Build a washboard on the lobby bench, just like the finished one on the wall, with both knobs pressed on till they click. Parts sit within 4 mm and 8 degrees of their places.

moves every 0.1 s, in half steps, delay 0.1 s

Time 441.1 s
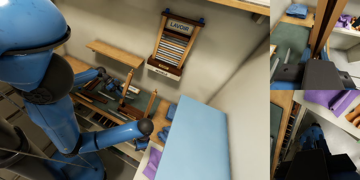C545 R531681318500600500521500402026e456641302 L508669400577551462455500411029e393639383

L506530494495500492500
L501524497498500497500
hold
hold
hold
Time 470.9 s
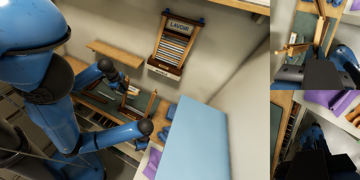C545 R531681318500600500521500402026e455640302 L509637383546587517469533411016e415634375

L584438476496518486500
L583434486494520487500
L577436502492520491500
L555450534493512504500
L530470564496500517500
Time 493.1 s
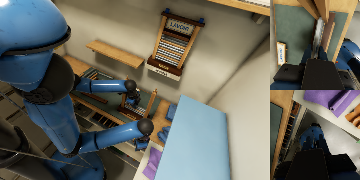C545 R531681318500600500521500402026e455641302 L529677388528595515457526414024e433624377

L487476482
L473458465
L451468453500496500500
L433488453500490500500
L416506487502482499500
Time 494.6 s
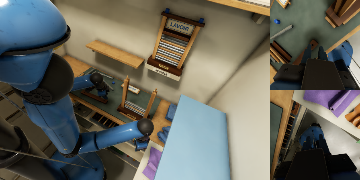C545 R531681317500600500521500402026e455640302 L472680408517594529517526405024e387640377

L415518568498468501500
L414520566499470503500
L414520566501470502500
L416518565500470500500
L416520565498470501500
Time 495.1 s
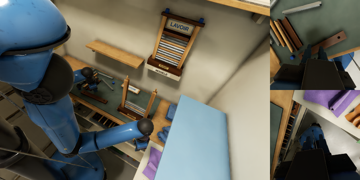C545 R531681317500600500521500402026e455640302 L448685427507595531545525414024e374640373

L415520568499472503500
L415520568502472503500
L417520566501472502500
L418520568499472503500
L417518571499472503500
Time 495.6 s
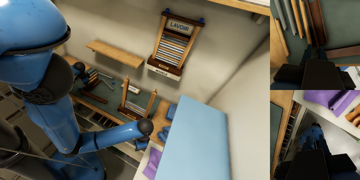C545 R531681318500600500521500402026e455640302 L424691445498595530567524429024e373640367

L417516571499472503500
L418516573502472503500
L423514572502472503500
L434510565499476503500
L450506552499482503500
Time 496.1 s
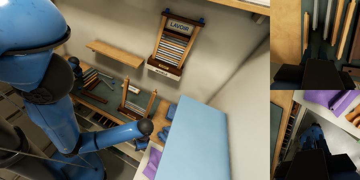C545 R531681318500600500521500402026e455641302 L402696465488595528583525449024e379641373

L471502530501490502500
L492500510
hold
L502498499501500502500
hold
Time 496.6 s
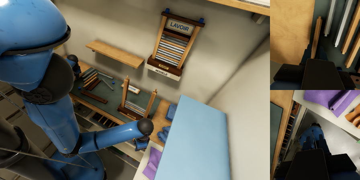C545 R531681318500600500521500402026e455640302 L397696470486595527586526455024e381641378

L499502503
L497516507
L495528510
L495532510
L495530508
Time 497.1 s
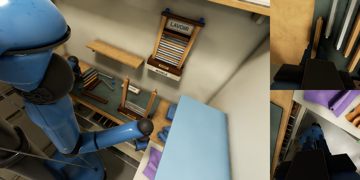C545 R531681318500600500521500402026e455641302 L396701472485595527585526455024e381641379

L498518504
hold
hold
L500500500500498500476
hold
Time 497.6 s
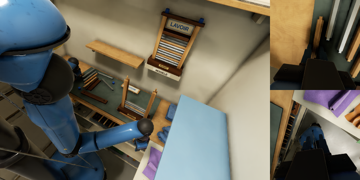C545 R531681317500600500521500402026e455640302 L396704472485595527586526455024e382640380

hold
hold
hold
hold
hold
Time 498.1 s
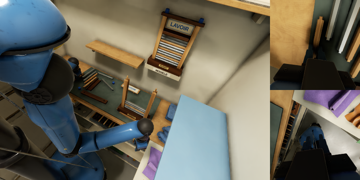C545 R531681318500600500521500402026e455641302 L396704472485595527586526456016e382640380

hold
L508476495502502499500
L522450486503506498500
L540438473505512497500
L555434463507516496500
L563434458506518494500
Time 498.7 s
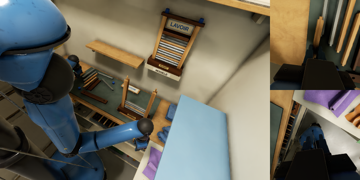C545 R531681318500600500521500402026e455641302 L402693468489594531583526451016e381641376

L566440459506520494500
L559452466505520497500
L547464473503516498500
L526480486501510497500
L510494496
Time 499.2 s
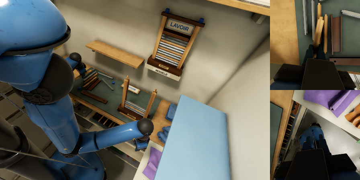C545 R531681317500600500521500402026e455640302 L418679458497593537575526439016e377640371

hold
hold
L525484487502508499500
L551468473503518498500
L568460462503526498500
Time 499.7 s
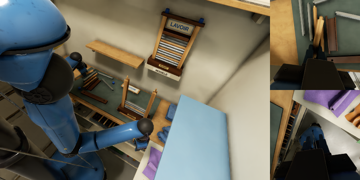C545 R531681318500600500521500402026e455641302 L422677456500593537572526435016e377640371

L581456459503530498500
L587454457503532498500
L589456458502534499500
L590460460502536499500
L592460461501536497500
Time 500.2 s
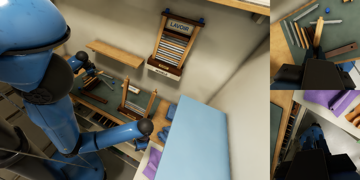C545 R531681317500600500521500402026e455640302 L445665445513591539550528418016e379641374

L593460463499536498500
L594460462499536498500
L593460463499536498500
L593460463500536500500
L594460465500534500500
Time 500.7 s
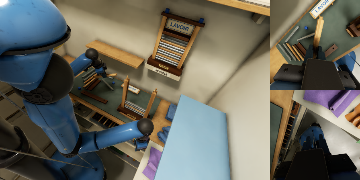C545 R531681318500600500521500402026e455640302 L470654434526591532520528406016e392640382

L592460466497534499500
L591458464497532499500
L590456463499530498500
L587454462499530498500
L584454461497530499500
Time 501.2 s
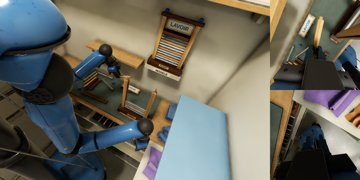C545 R531681318500600500521500402026e455640302 L496642424534591522490527404016e412634388

L584452457496528498500
L582452453498524497500
L577452449499520498500
L574450444499520498500
L569452438499516498500
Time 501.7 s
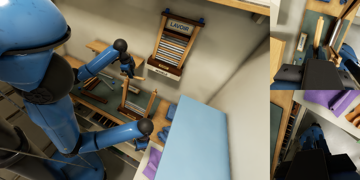C545 R531681318500600500521500402026e455640302 L519629411539591511468525409016e431624389

L561454431501512497500
L544462427501508497500
L526472429
L503488444
L484500463499500498500
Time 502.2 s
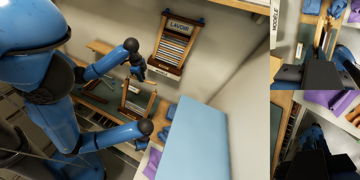C545 R531681317500600500521500402026e455640302 L531619392541591508460526412016e444615382

L485502483
L493502497
hold
hold
hold
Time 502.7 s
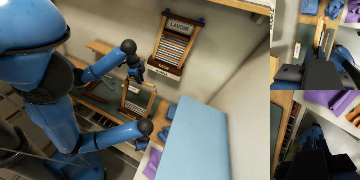C545 R531681318500600500521500402026e455640302 L529620388541591508461525412016e442616380

hold
L499512498502500503500
L499526498504502507500
L500534500504502507500
L500540500504500507500
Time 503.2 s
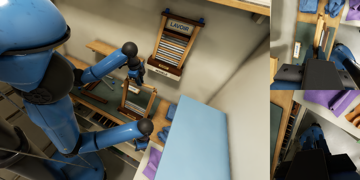C545 R531681317500600500521500402026e455641302 L529624388538592509459526413016e442617379

L500550500505498508500
L500562500506500513500
L502578499506500513500
L501592497505500508500
L499600498503500505500
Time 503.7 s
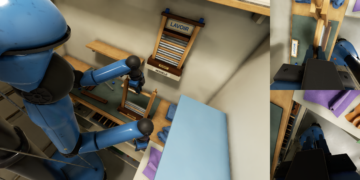C545 R531681317500600500521500402026e455640302 L529642388528595514457526414016e440618378

L498600501
L498596501
L498592501
L500570500
L500546500499500498515
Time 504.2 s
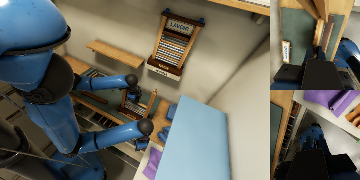C545 R531681318500600500521500402026e455640302 L529669388527595515456526414016e434623377

L500520500500500500508
L500504500
hold
hold
hold
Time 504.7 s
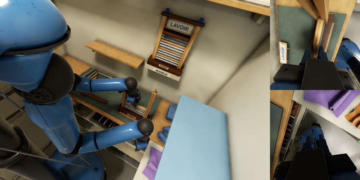C545 R531681317500600500521500402026e455640302 L529673388527595515456526414024e434623377

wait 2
L488478484
L474460467
L458466451499502498500
L440486446500504500500
L423508475502506499500
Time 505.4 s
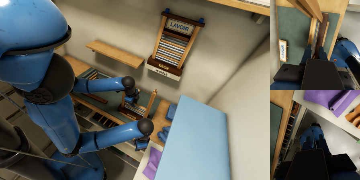C545 R532681318500600500521500402026e455640302 L524667382528595514456526414024e429627375

L411524513502510499500
L412532541502510499500
L419536555503510498500
L427538565503510498500
L436538571504510500500
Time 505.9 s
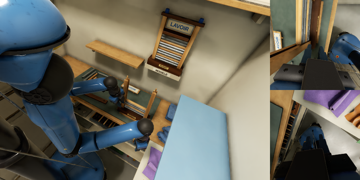C545 R531681318500600500521500402026e455640302 L501673386531594514449529419024e406637376

L443538576504510500500
L449536581504508500500
L453534586504508500500
L456532589504508500500
L459530589503508501500
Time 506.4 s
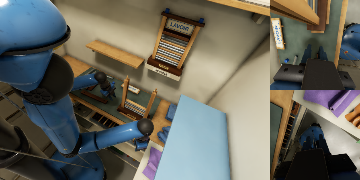C545 R531681317500600500521500402026e455640302 L486683408533593514442532425024e390640379

L459528589501508502500
L463526592501508502500
L466524592499506503500
L466522592499506503500
L467520594498508501500
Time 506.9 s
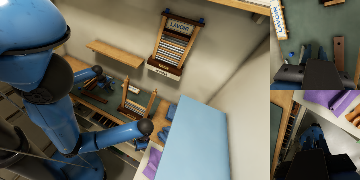C545 R531681317500600500521500402026e455640302 L475691433533594512436531429024e390640382

L465518595497508502500
L469514593496508505500
L474512580496506505500
L480508562497504502500
L488504534
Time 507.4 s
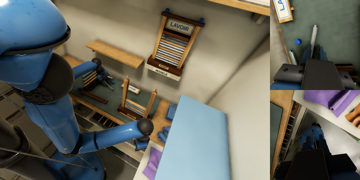C545 R531681318500600500521500402026e455640302 L467696459531595506430527433024e397637395

hold
L499498498
hold
hold
hold
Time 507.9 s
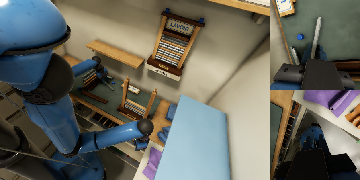C545 R531681317500600500521500402026e455640302 L465696463531595505430526434024e398636397

hold
hold
hold
L507514500
L513530501
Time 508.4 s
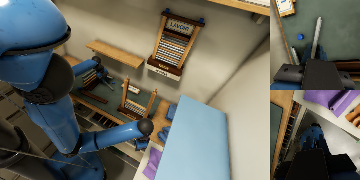C545 R531681318500600500521500402026e455640302 L465696463531595505430526434024e398636397

L512534504
L509528504
L506516501
L502504499
hold
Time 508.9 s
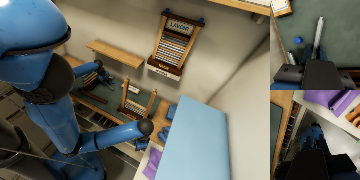C545 R531681318500600500521500402026e455640302 L468704464531595505430526434024e400635400

L500500500500500500476
L500500500
hold
hold
hold
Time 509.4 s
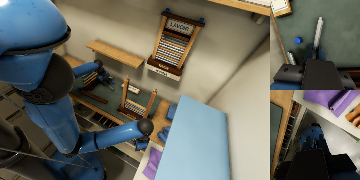C545 R531681318500600500521500402026e455640302 L468704463531595505430526434017e400635399

hold
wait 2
L504480495
L507458489499498498500
L517444478500494496500
L528436466499492494500
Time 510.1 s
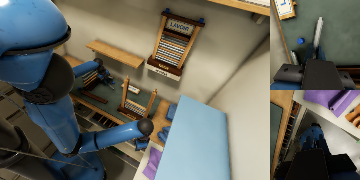C545 R531681318500600500521500402026e455641302 L469698462531595505431527433016e399636398

L537434461499492494500
L539438464499494494500
L534452472497496495500
L527464479498496497500
L514480489
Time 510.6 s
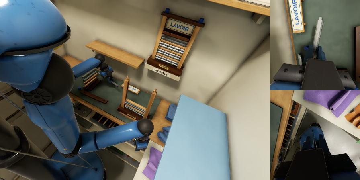C545 R531681317500600500521500402026e455640302 L479682452536593506437529428016e400637394

hold
L500500500
hold
L503496498499500498500
L519476486499498498500
L539454471499496498500
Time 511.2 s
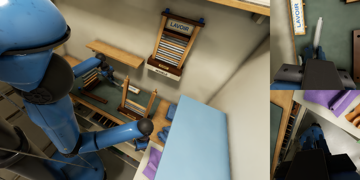C545 R531681318500600500521500402026e455640302 L481680451537593506438529427016e400637394

L553438460496496498500
L561430455496496498500
L565428452496496498500
L566428451496494498500
L564428451496494498500
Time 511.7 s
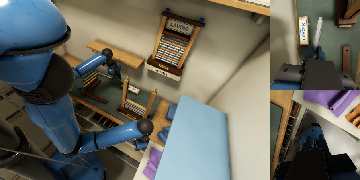C545 R531681317500600500521500402026e455640302 L496662439538592506442529424016e409634395

L562428449494496499500
L561428447494496499500
L560430446496494498500
L560432441497492499500
L557434436497492499500
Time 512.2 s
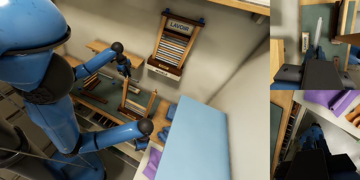C545 R531681318500600500521500402026e455640302 L513642424539592504447526420016e424627395

L553436434496492498500
L550438429496492498500
L547440424498490497500
L543446421498488497500
L534454422498488497500
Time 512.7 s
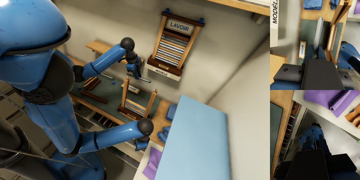C545 R531681318500600500521500402026e455640302 L528625404540591506455525414016e439618389

L523466424500490496500
L501484441
L483498461
L484504482
hold
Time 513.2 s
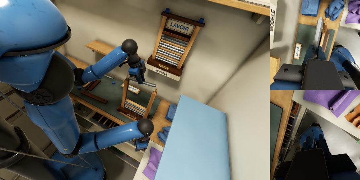C545 R531681317500600500521500402026e455641302 L530620388542590508460526412016e443616380

hold
hold
L502510499502500503500
L500524500503500508500
L500532500503500508500
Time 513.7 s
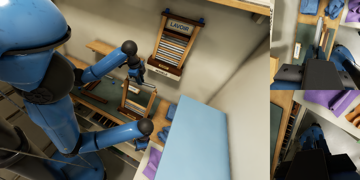C545 R531681318500600500521500402026e455640302 L529622388540591508460526412016e442616380

L500538500504500507500
L500544500505500508500
L500552500506500510500
L499570498506500513500
L499588498506500513500
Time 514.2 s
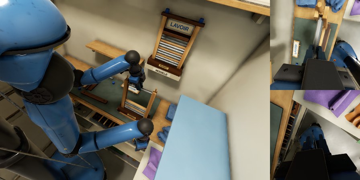C545 R531681318500600500521500402026e455640302 L530635388532594513458526413016e441617378

L502594499504500507500
L500594500
L498590501
L498582501
L498564501
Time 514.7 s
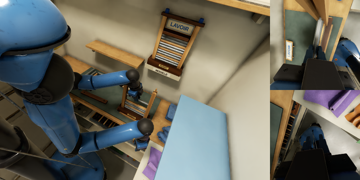C545 R531681318500600500521500402026e455641302 L530661388527595515456526414016e436621377

L500542500500500500515
L500520500500500500508
hold
L499500498
hold
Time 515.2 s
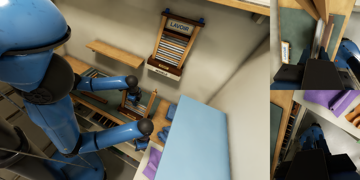C545 R531681317500600500521500402026e455640302 L530669388527595515456526414027e435623377

hold
hold
hold
L487478482
L470458464500498500500
L451468453502494499500
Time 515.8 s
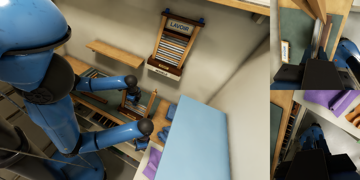C545 R532681318500600500521500402026e455640302 L528666386527595515456526414024e434623377

L432490455502488499500
L414510490502478499500
L405524529503470501500
L403530552504466500500
L405528559503464498500
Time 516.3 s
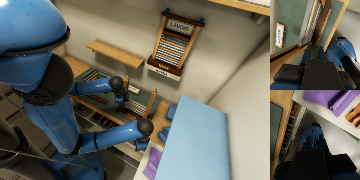C545 R531681317500600500521500402026e455641302 L506666383525594522474528408024e418633374

L407526563502466499500
L409524566502466499500
L414522570502466499500
L419522574500466500500
L421524578499468498500
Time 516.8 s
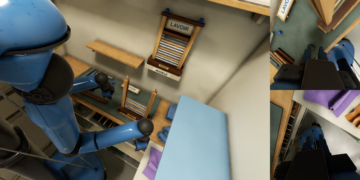C545 R531681317500600500521500402026e455640302 L481673402518594530506530405024e396639377

L425524580499470498500
L426522582500470500500
L427522583500470500500
L430522584500470500500
L432524583498470501500
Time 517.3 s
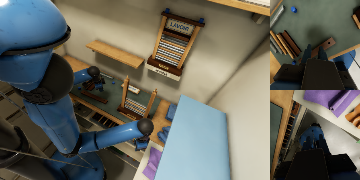C545 R531681318500600500521500402026e455640302 L461680425510594533534528410024e383641377

L434524586498470501500
L435524588500472500500
L438524589500472500500
L438522589500470500500
L439522590501470502500
